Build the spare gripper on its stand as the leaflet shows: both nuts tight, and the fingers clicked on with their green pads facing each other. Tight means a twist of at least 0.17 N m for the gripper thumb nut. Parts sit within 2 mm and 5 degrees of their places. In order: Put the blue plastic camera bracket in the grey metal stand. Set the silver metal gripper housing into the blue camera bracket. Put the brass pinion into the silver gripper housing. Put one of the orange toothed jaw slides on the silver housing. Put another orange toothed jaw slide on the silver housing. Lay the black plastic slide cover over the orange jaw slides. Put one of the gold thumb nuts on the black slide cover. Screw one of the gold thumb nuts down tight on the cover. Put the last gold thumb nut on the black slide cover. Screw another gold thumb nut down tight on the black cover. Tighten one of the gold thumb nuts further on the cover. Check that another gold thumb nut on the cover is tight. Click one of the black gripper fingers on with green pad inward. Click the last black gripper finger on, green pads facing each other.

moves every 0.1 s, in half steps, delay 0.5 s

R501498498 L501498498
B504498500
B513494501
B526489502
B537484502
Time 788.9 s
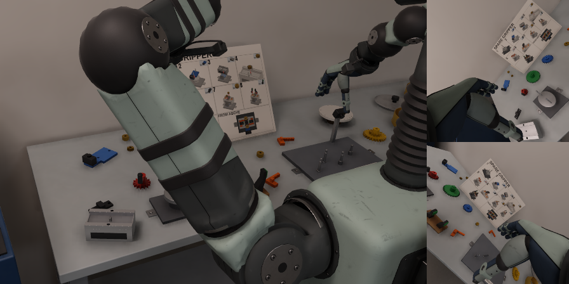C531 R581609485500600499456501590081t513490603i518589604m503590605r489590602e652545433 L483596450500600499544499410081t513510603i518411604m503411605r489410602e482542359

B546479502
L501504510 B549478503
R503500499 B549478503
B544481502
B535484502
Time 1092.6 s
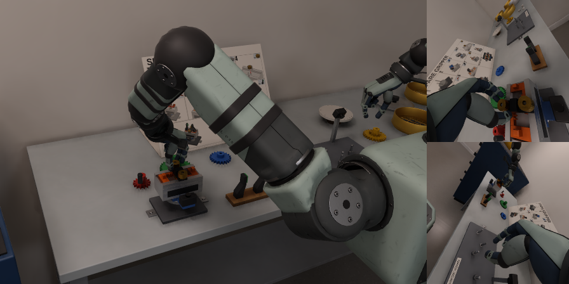C531 R620630513500600500400500496010t512523604i512556605m505537562r492534555e695572471 L488650472500600500457500410027t512480604i520441605m506441605r492466555e496557400

Li500504500m500503500
Li500504500m500499500
Li500504500
Lt501498500i499500500m500501500
Lt502488497i499504498m499507497r500500499
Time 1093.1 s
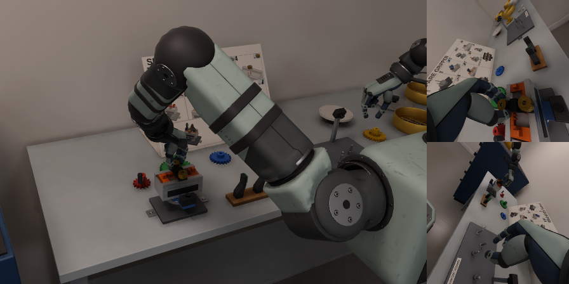C531 R619630513500600500400500496010t512523604i512556605m505537562r492534555e695572471 L488650472500600500457500410019t512479604i520447605m506448605r492466555e497557400

Lt502480494i498508496m499511495r500500497
Lt502480494i498510497
Lm500510496
Lt503481494i498510497r500500498
Lt503480493r500500498
L499498497502506501500m499511495r500500498
L499498497502520501500t503479493i498510496r500500498
L499498497500532500500i498511496r500500498
L499498497500536500500t502478492m499511495r500499498
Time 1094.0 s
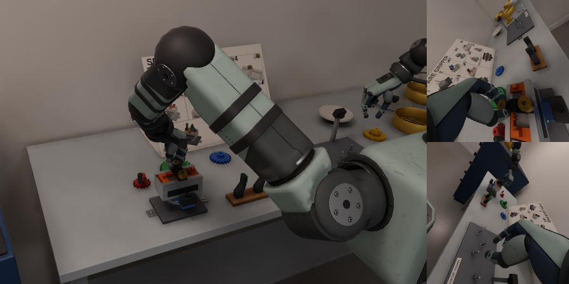C531 R620630513500600500400500496010t512523604i512556605m505537562r492534555e695572471 L489650472500600500457500410014t512476604i520450605m506449605r492466552e497557400

L499498497500536500500i498512495r500499498
L500498496500536500500t500477491
L500498496500536500500t499476491i498514495m500511495r500499499
L502498497500536500500t498475490i498515494m500511494
L502498497500536500500t496475490r500499499
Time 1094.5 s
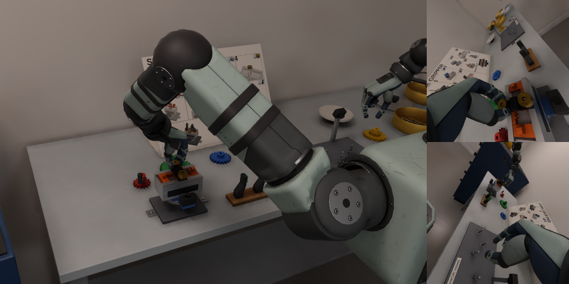C531 R619630513500600500400500496010t512523604i512556605m505537562r492534555e695572471 L488650472500600500440500420014t514476604i520449605m505450605r492466549e495560402

L503498495502536501500
L501498494502536501500
L501498494499536502500t492476489m500510495
L501498494499538502500
L503498495500538500500t489477490
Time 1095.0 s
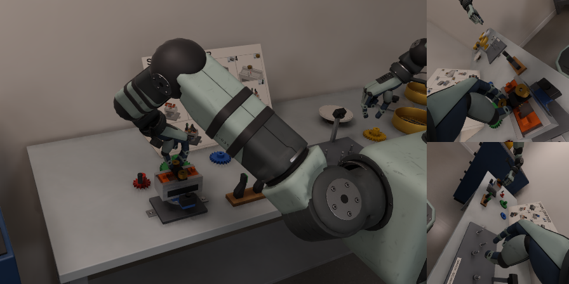C531 R619630513500600500400500496010t512523604i512556605m505537562r492534555e695572471 L488650473500600500417500444013t518475604i520448606m505451604r491465547e494565407

L499498497500528500500
L498498499500514500500t488477490
hold
Lt486477489i498513494
hold
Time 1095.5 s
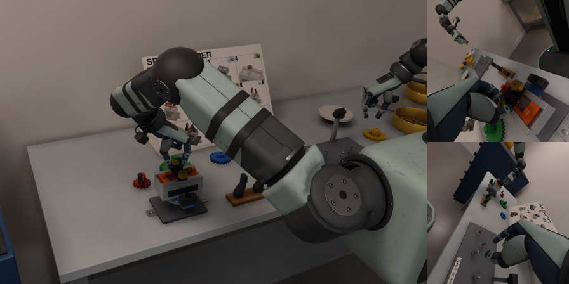C531 R620630513500600500400500496010t512523604i512556605m505537562r492534555e695572471 L489650472500600500404500473011t520474604i520450605m505450605r491464547e494570412

Lt493488496i499507497m500506497
L499498497500496500500t501500500i500500501m500501500
L499498497500490500500m500499500
L498498496500486500500t499501500i500499500
L499498495500486500500m500499500
L500498496500484500500t498501500i500499499m500499500
L501498498500462500500t499505500i500496499m500495499
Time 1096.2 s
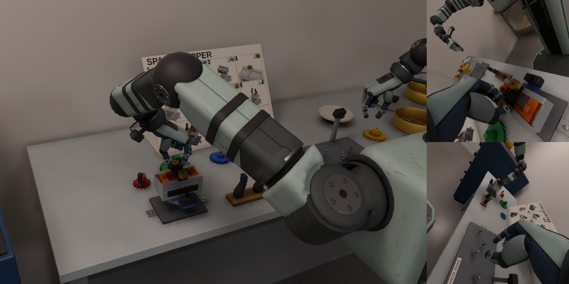C531 R620630513500600500400500496010t512523604i512556605m505537562r492534555e695572471 L489650472500600500402500479012t520474604i520449605m505450605r491464547e494571413

L501500498500428500500t496508500i500492499m500492499r500501504
L501498498501406498500t494506501i500494500
L501498498501398498500t495502501r500501504e510454448
L501498498500420500500t496499501m500499501r500501505
L499500497500460500500t498498500
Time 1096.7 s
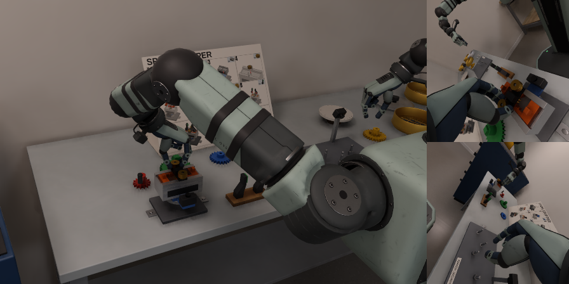C531 R620630513500600500400500496010t512523604i512556605m505537562r492534555e695572471 L489650472500600500405500468016t520476604i520447605m505447606r491464547e494569411

Lr500500503
L500500500m500501500r500500502
hold
hold
Lt500498500i500501500m500502500
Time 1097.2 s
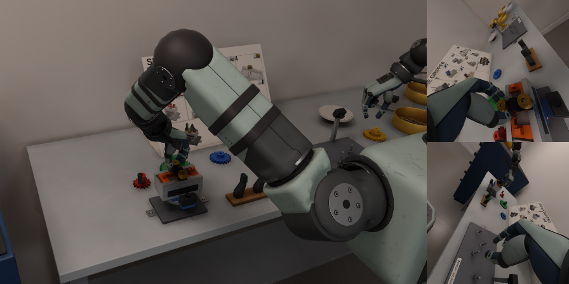C531 R620630513500600500400500496010t512523604i512556605m505537562r492534555e695572471 L489650472500600500456500410030t513482605i520440605m505439605r492466553e497557400

L501498498t500494500i500504500m500505500
Lm500505500
Lt500494500i500504500m500505500
Lt501500500i500504500m500506500
L501498498502502501500i500504501m500505500
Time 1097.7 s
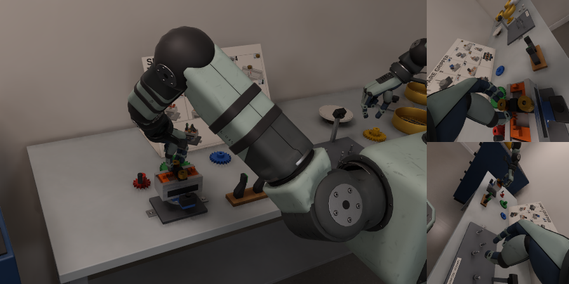C531 R619630513500600500400500496010t512523604i512556605m505537562r492534555e695572471 L488650472500600500457500410029t512481605i520440605m505440605r492466556e497557400

L501498498502514501500i500504500m500501499
L499500497500528500500i500505500m500500499
L499500497500536500500i500506499
L499498497500536500500t500492498i499503499m500504499
L499498497499536502500t501483495i499507497m500508497r500500498
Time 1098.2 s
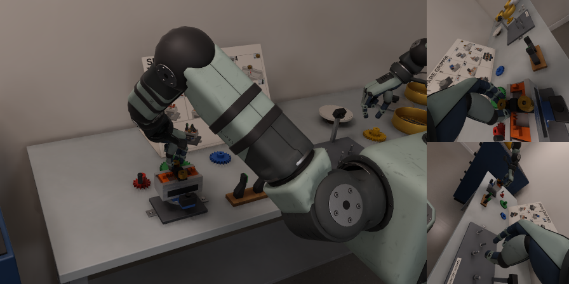C531 R619630513500600500400500496010t512523604i512556605m505537562r492534555e695572471 L488650472500600500457500410019t512478605i520446605m505447606r492466556e497557400

L499498497499536502500t502475491i498511495m500511495
L502498497502536501500t501480493i498511496m500509496r500500497
L502498497502534501500t499481493
L502498497500536500500t498479492i498512496m499509496r500500498
L502498497500536500500t497476491i498514495m499510496r500500498
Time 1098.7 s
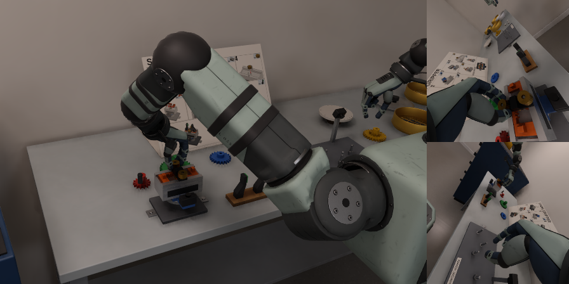C531 R620630513500600500400500496010t512523604i512556605m505537562r492534555e695572471 L488650472500600500435500424016t513477605i520448606m505449605r492466556e495561404

L502498497500536500500t497474489i498516494m499511495r500500498
L502498497500536500500t496474489r500500498
L502498497500536500500t494475489r500500498
L502498497500534500500r500499498
L502498497500522500500
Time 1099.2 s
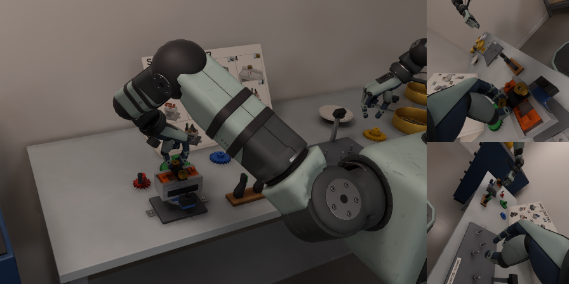C531 R619630513500600500400500496010t512523604i512556605m505537562r492534555e695572471 L488650473499600500414500450013t517475604i520448606m505451604r492466552e494566409

Lt491476489i496514494m501511494r500499498
hold
Lt489476489r500499499
hold
hold
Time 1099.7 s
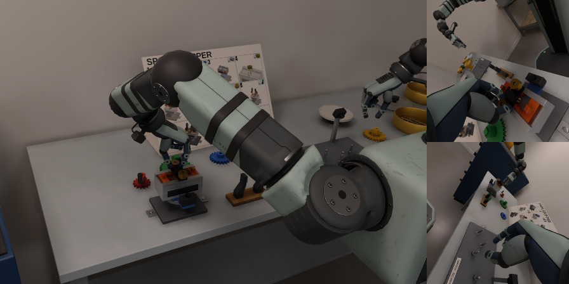C531 R619630513500600500400500496010t512523604i512556605m505537562r492534555e695572471 L489650473500600500402500478011t520474604i521449605m503451604r492465549e494571413

L499498497502498501500t496488496i499507497m500506497
L499498497502494501500t501500500i501500500m500501500
L499498497500490500500t500501500i500499500m500499500
L500498496498486499500
L500498496500484500500t499500500i499500500m500499500
L500498496500476500500t499501500i500499500m500499500
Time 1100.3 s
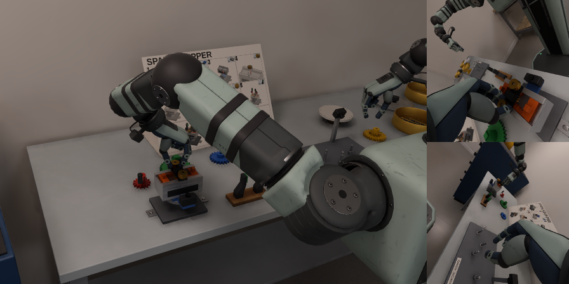C531 R620630513500600500400500496010t512523604i512556605m505537562r492534555e695572471 L489651472500600500402500479011t519474604i520449605m504451605r492464547e494571413

L501498498500446500500t499505500i500495500m500495500r500501501
L501500498500416500500t496506500i500492499m501491499r500501504
L501498498501400498500t495504500i500494500m501492500r500501504e509450447
L501498498501402498500t495501500i500497500m501496500r500501505
L501498498500438500500r500501504
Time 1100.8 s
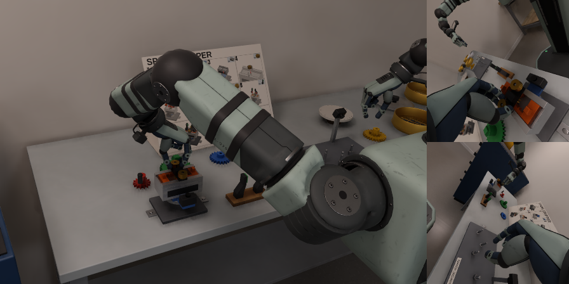C531 R619630513500600500400500496010t512523604i512556605m505537562r492534555e695572471 L489650472500600500406500467016t520476604i520447606m504448605r492464547e494568411

Lt498499500r500501504
L500500500
hold
hold
hold
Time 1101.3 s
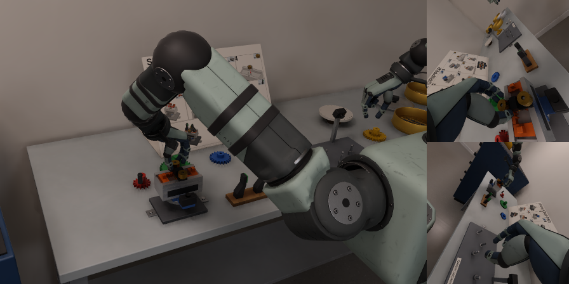C531 R619630513500600500400500496010t512523604i512556605m505537562r492534555e695572471 L489650472500600500448500414029t514482604i520440605m505440605r492466551e496558401

Lt500497500i500503500m500503500
Lt500496500i500505500m500504500
Lt501496500i500505500m500504500
Lt501496500i500505500m500504500
Lt501501500i500505500m500504500
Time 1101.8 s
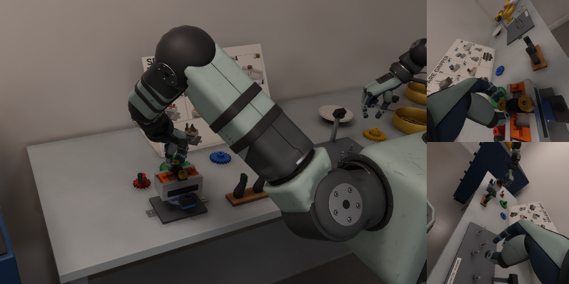C531 R619630513500600500400500496010t512523604i512556605m505537562r492534555e695572471 L488650472500600500457500410029t512481604i520440605m505440605r492467555e497557400

Li500505500m500504500
L501498498500512500500m500504500
L499498497500526500500i500500499m500504500
L499500497500532500500t500498500i500502500m501500500
L499500497500532500500t501488497i499507498m500504498r500500499
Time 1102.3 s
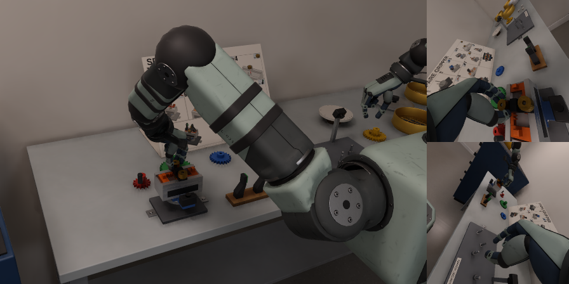C531 R619630513500600500400500496010t512523604i512556605m505537562r492534555e695572471 L488650472500600500457500410020t512478604i520446605m505445605r492467555e497557400

L499498497500534500500t502477493i498512496m500509495r500500497
L499498497502534501500t503472489i497515494m499513494
L501498498502534501500
L502498497500532500500t501473489i497517493m499512494r500500498
L500498496500532500500r500500498
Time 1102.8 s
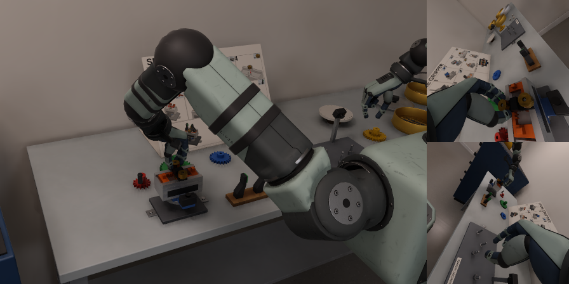C531 R620630513500600500400500496010t512523604i512556605m505537562r492534555e695572471 L489650472500600500443500418018t513479604i520448605m505449605r492467555e496559402

L500498496500534500500t499473489r500500498
L502498497500534500500
L501498498500530500500t497475489r500500498
L502498497500520500500
hold
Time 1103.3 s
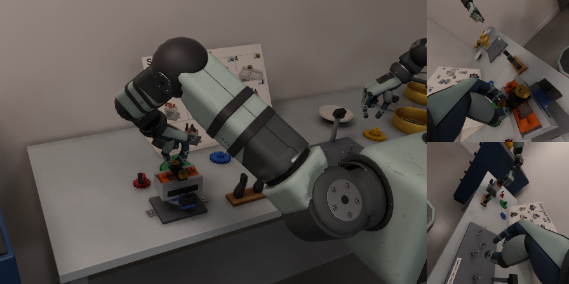C531 R619630513500600500400500496010t512523604i512556605m505537562r492534555e695572471 L489650472500600500419500441013t516475604i520449606m504451604r492466552e494564407

Lt494475489r500499499
hold
L502496497502504501500t493475489r500499499
L502496497502512501500
L502498497500520500500t492475489r500499499
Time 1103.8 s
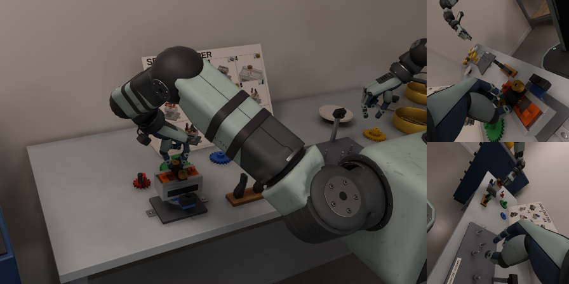C531 R619630513500600500400500496010t512523604i512556605m505537562r492534555e695572471 L489651472500600500408500462011t518474604i521449606m503451604r492466549e494568410

L502498497500524500500
L502496497500526500500t490475489r500499499
hold
hold
L501498498502502501500t489475489
hold
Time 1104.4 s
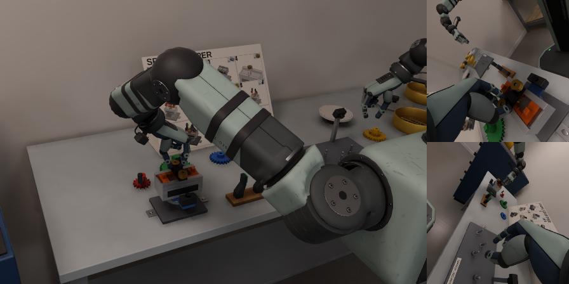C531 R619630513500600500400500496010t512523604i512556605m505537562r492534555e695572471 L489651472500600500404500470011t518474604i521449606m503451604r492465548e494570412

Lt488475488
hold
hold
L499498497500498500500t497486495i498509497m501506497
L500498496500494500500t511501501i499500500m500499500
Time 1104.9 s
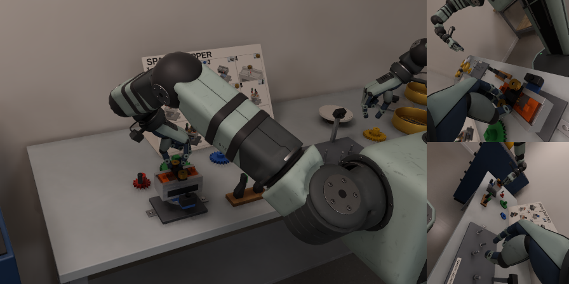C531 R619630513500600500400500496010t512523604i512556605m505537562r492534555e695572471 L489650472500600500402500479011t518474604i520450605m503451604r492464547e494571413

L498496492500490500500i499499500
L498498492500486500500t514506503i500499500m499497501
L499500490498482499500t511502501i500500499m499497501
L501500494498480499500t506500500i500500499
L501500498500468500500t504503499i500495499m500495500
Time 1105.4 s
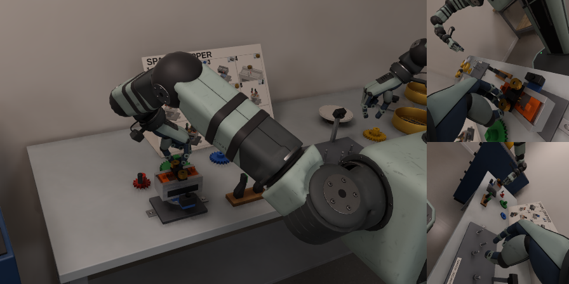C531 R620630513500600499400500496010t512523604i512556605m505537562r492534555e695572471 L489651473500600501402500479003t501467600i521450605m504453603r492464547e494571413

L501500498500458500500t500506500i500491500m500491500r500501504
L499498497500470500500t497505500i499494500m502492500
L499498497500488500500t496502500r500500505
L501500498t496499500m502499500r500501505
hold
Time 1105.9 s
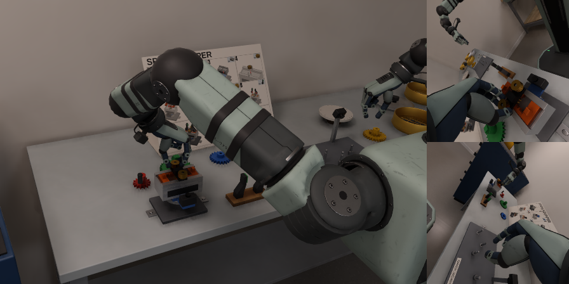C531 R619630513500600500400500496010t512523604i512556605m505537562r492534555e695572471 L489650472500600500407500463017t517477604i520447605m502448605r492464547e494567410

L501498498500496500500r500501503
L501498498500470500500
L501500498501440498500
L501500498501424498500e506466459
L499498497500426500500
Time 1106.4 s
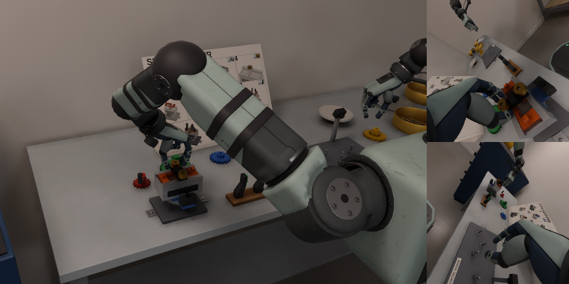C531 R619630513500600500400500496010t512523604i512556605m505537562r492534555e695572471 L489650472500600500415500447029t514482604i520440605m505440605r492466553e494565408

L499498497500454500500
L501500498500484500500
hold
hold
hold
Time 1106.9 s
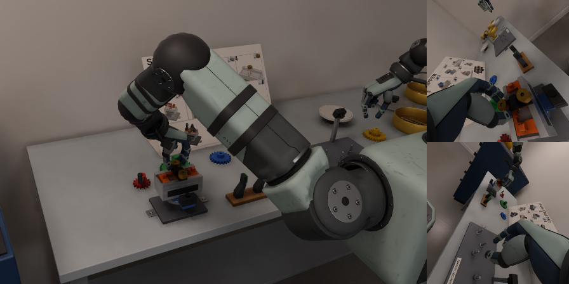C531 R620630513500600500400500496010t512523604i512556605m505537562r492534555e695572471 L489650472500600500445500416028t513481604i519440605m505440605r492466555e496558401

hold
Lt500498500i500502500m500502500
Lt500496500i500504500m500504500
hold
Lt501496500i500504500m500504500
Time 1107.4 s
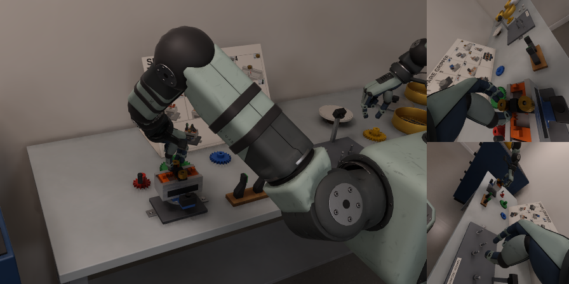C531 R619630513500600500400500496010t512523604i512556605m505537562r492534555e695572471 L488651473500600500457500410028t512481604i519440605m505440605r492466555e497557400

Lt501501500i500504500m500504500
L501498498i500504500
Li500504500m500504500
Li500504500m500504500
L499498497i500505500m500504500
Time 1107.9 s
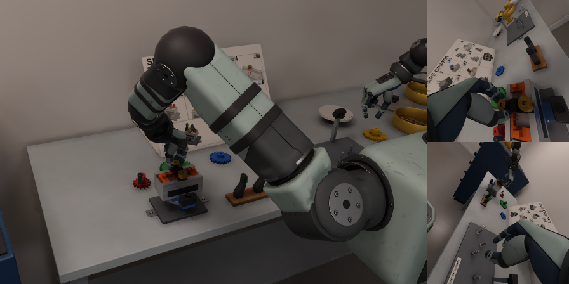C531 R619630513500600500400500496010t512523604i512556605m505537562r492534555e695572471 L488651472500600500457500410022t512478604i519444605m505444605r492466555e497557400

Lt501496499i500502499m500501499
Lt501486497i499506498m500505498r500500498
Lt502477492i498510495m500509495
Lt502481494i498510496r500500497
Lt502481494i498511496m500509496
Lr500500498
Lr500500498
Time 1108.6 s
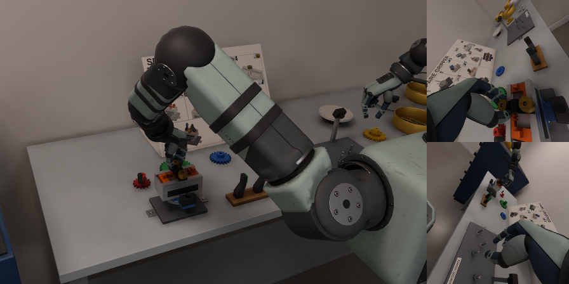C531 R620630513500600500400500496010t512523604i512556605m505537562r492534555e695572471 L488650473500600500457500410017t513478604i520449605m505449605r492466555e497557400

Lm499509496r500500498
hold
L502498497500508500500t503480494i498512496r500500498
L502498497500522500500t503479493m500510496
L501498498502530501500i498513495r500499498
L502498497502534501500t503479492
L502498497500528500500t502477491i498514494m500510495
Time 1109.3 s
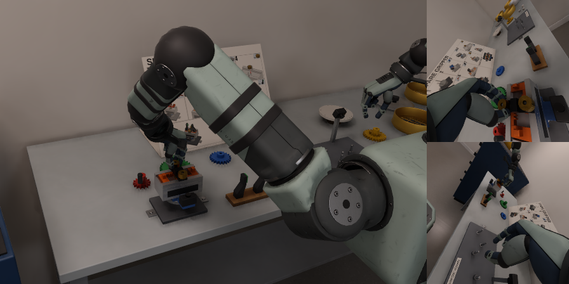C531 R619630513500600500400500496010t512523604i512556605m505537562r492534555e695572471 L488650472500600500457500410014t512476604i520449605m505450604r492466550e496557400

Lt501480493i499512495m499509495r500499499
L500498496500504500500t500479492i499513495m499510495
Lt499480493i499512496m499509496
Lt499477491i498513495m500510495r500499499
L501498498500506500500t500474489i497515494m500512494
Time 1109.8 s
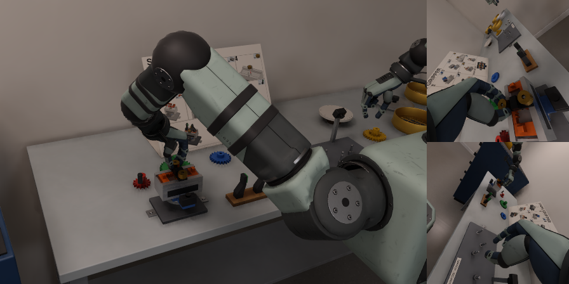C531 R619630513500600500400500496010t512523604i512556605m505537562r492534555e695572471 L488650473500600501438500421014t514476604i519449605m505450605r492465548e495560402

L501498498500518500500
L502498497500528500500
L502498497502530501500
L501498498502524501500
hold
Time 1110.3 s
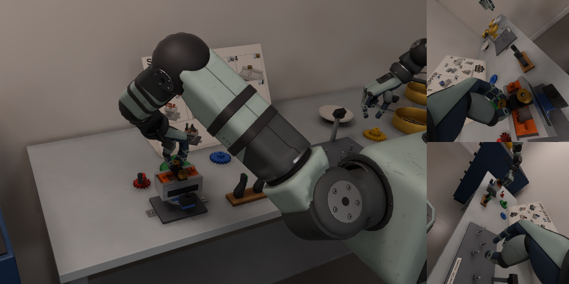C531 R619630513500600500400500496010t512523604i512556605m505537562r492534555e695572471 L488650472500600500434500425013t514476604i521450605m504450605r492464547e495561403

Lt497474490
L500498496
Lt496474490
L502498497499508502500
L502498497499520502500t495474489
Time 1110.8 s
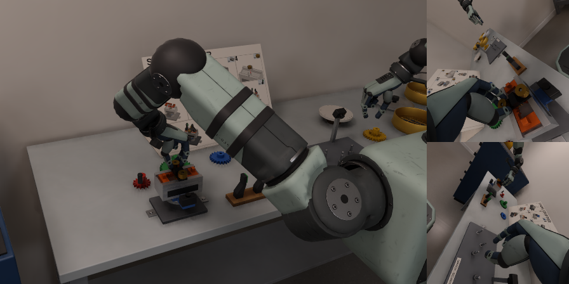C531 R619630513500600500400500496010t512523604i512556605m505537562r492534555e695572471 L489650473500600501420500440012t517475604i522450605m504452604r492463546e494564406

L502498497500528500500
L501498498500530500500
L501498498500524500500
Lt493475489
L502498497
hold
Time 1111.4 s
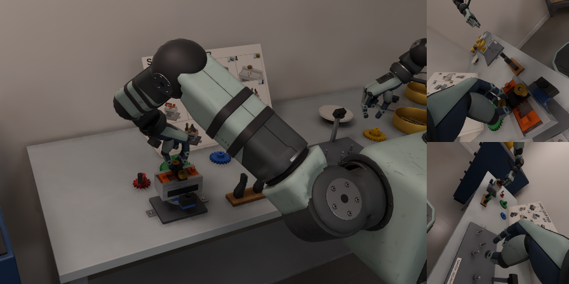C531 R619630513500600500400500496010t512523604i512556605m505537562r492534555e695572471 L489650472499600500415500447011t517475604i522450605m503452604r492463546e494565408

Lt491476489
L502498497500508500500
L502498497500520500500
L502498497500530500500t490476489
L502498497500532500500
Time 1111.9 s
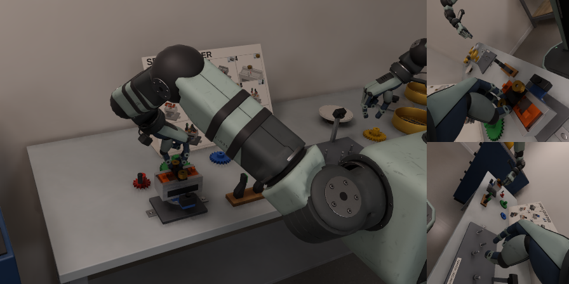C531 R619630513500600500400500496010t512523604i512556605m505537562r492534555e695572471 L489650472500600500409500458011t518474604i522450605m503452604r492463546e494567410

L502498497502526501500t489476489
hold
Lt487476488i496516493
L500498496i496514494
hold
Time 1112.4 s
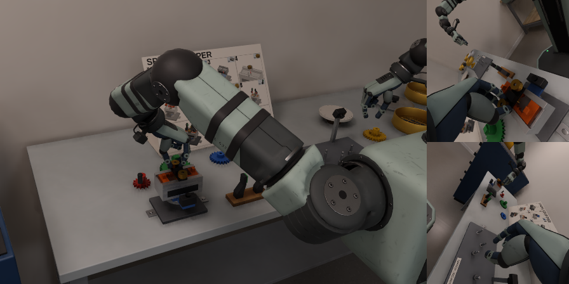C531 R619630513500600500400500496010t512523604i512556605m505537562r492534555e695572471 L489650472500600500404500472011t518474604i522450605m503452604r492463546e494569412

L502498497500500500500t493488496i498508497m501506497
L502498497500496500500t501500500i501501500m500501500
L502498497500492500500t500501500i501500500m500499500
L500498496500490500500
L500498496500486500500t499500500i500499500m500499500
L500498496500484500500t499501500m500499500
L499498497500464500500t499504500i500495500m500495500
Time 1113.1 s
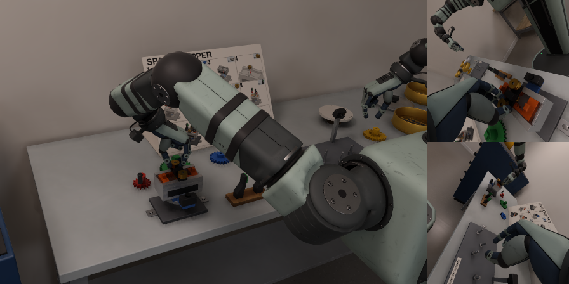C531 R619630513500600500400500496010t512523604i512556605m505537562r492534555e695572471 L489650472500600500402500478012t518475604i520449605m503452604r492463546e494571413

L501500498500428500500t496507500i500493499m501490499r500501504
L501498498500404500500t496505501i499494500m502489500
L501498498501396498500t496501500m502494500r500501504e510452448
L501498498501420498500t497499500m502499501r500501504
L498498499500460500500r500501504
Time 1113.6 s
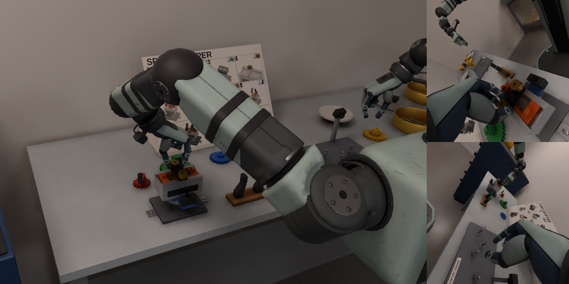C531 R619630513500600500400500496010t512523604i512556605m505537562r492534555e695572471 L489650472500600500405500468016t519477604i521447606m502450605r492463546e494569411

Lr500501504
L500500500
hold
hold
Lt500499500i500503500m500502500
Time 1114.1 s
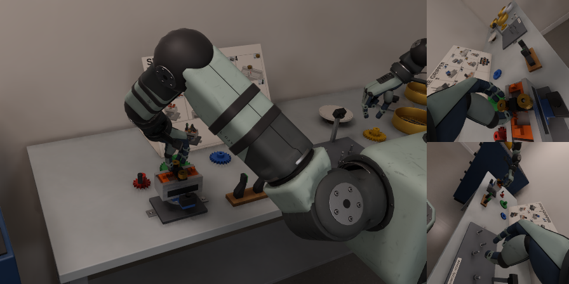C531 R620630513500600500400500496010t512523604i512556605m505537562r492534555e695572471 L489650472500600500456500410030t512482604i520440606m505439605r492465552e497557400

Lt500496500i500506500m500505500
Li500506500m500505500
Lt500496501i500506500m500505500
Lt500496501i500506500m500505500
L501498498500502500500t500501500i500506500m500505500
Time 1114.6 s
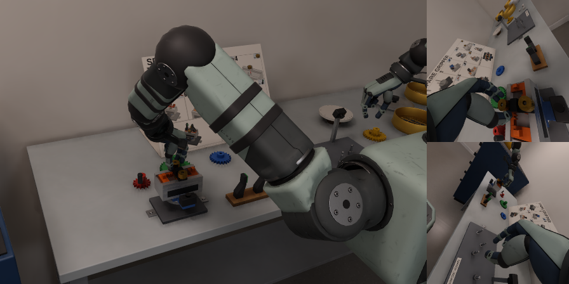C531 R619630513500600500400500496010t512523604i512556605m505537562r492534555e695572471 L488650472500600500457500410028t513481604i520440606m505440605r492466555e497557400

L501498498500514500500i499502500m500505500
L499500497500526500500t501490497i499505498m500503498
L500500496500530500500t502478493i498509496m500506496r500500498
L500500496502530501500t502474491i498512495m499508495
L502498497502532501500t502477492r500500497
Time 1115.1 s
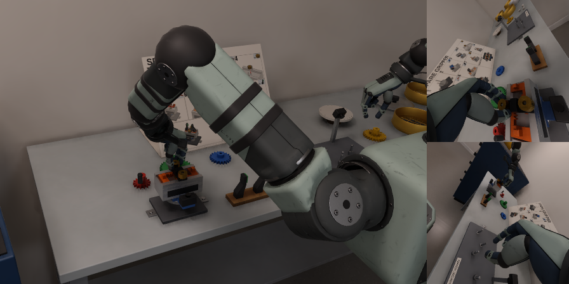C531 R619630513500600500400500496010t512523604i512556605m505537562r492534555e695572471 L488650472500600500457500410017t512478605i521448606m505447606r492466555e497557400

L501498498500532500500
L501498498500532500500t501479493r500500498
L501498498500530500500r500500498
L501498498500532500500
L502498497500532500500t499476491i497515494m501509496r500500498
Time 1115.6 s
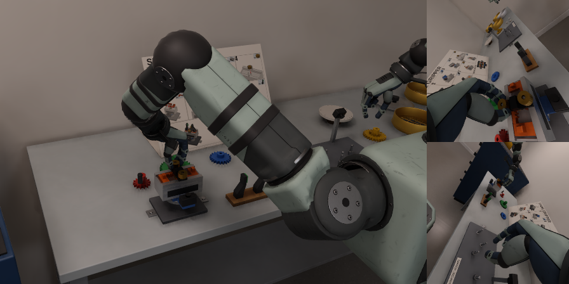C531 R619630513500600500400500496010t512523604i512556605m505537562r492534555e695572471 L488650472500600500440500420014t513476604i520449606m505449605r492466554e496560402

L502498497502532501500t498473489i497516493m501510495r500500498
L502498497500530500500t497471488i497518493m500511495r500500498
L502498497500530500500r500499498
L502496497500532500500t495472487
L502498497502534501500i494515493
